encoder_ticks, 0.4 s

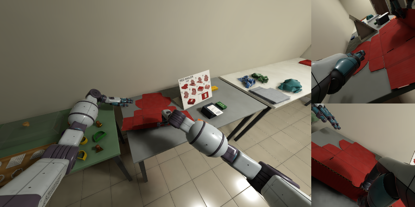R joints 44 35 -50 114 13 -73 49, 655 -73 868, 12 2 -99, 98 14 12, 0, tips 21 46 153, 30 64 155, 6 65 153. L joints 54 26 -12 58 71 -76 -68, 828 321 838, 8 -15 -99, -49 86 -17, 36, tips 72 -128 92, 38 -178 119, 6 -190 126. Torso joints 532. Base. Head 0 42. Camera 158 0 1515, 74 0 -67, 0 -100 0
2551,2443,1478,3344,2199,1215,2604,0,21,46,153,30,64,155,6,65,153,2659,2346,1908,2711,2857,1188,1272,36,72,-128,92,38,-178,119,6,-190,126,532,0,0,2048,2047,2527

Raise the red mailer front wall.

2521,2447,1479,3389,2164,1182,2634,0,23,63,147,29,52,150,6,62,152,2659,2346,1908,2711,2857,1188,1272,35,72,-128,92,38,-177,120,6,-189,126,532,0,0,2048,2047,2527
